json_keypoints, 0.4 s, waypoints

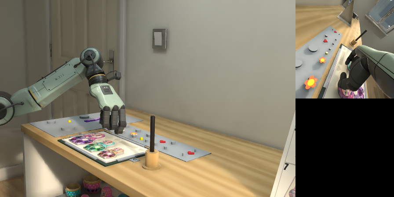R 439 -481 833, 1 2 -100, -46 -89 -2, 19, tips 22 30 129, 23 82 131, 8 52 89, -13 49 79. Camera -414 -1090 1140, 86 48 -18, 49 -87 3
{"arm": {"points": [438.7, -483.4, 952.7, 448.2, -463.9, 833.1, 430.5, -498.3, 832.4], "thumb": [21.9, 29.7, 129.1], "index": [22.7, 82.5, 130.6], "middle": [8.3, 52.5, 89.1], "ring": [-13.2, 48.8, 79.2]}}

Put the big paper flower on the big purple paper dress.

{"arm": {"points": [530.2, -448.1, 951.5, 532.9, -429.0, 831.5, 527.0, -467.7, 831.6], "thumb": [21.9, 29.5, 129.1], "index": [22.3, 82.5, 130.5], "middle": [8.3, 52.5, 88.9], "ring": [-13.2, 48.7, 79.3]}}
